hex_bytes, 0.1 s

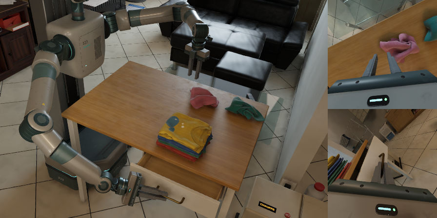R 79 1050 744, 96 28 -1, -25 82 -51, 10. L 226 847 1393, 0 100 0, 75 0 -66, 36. Base. Camera 1728, 5 62 78, 100 -7 0

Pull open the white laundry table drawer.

83F8357D6800800800FFF800800800800800800B78800800800
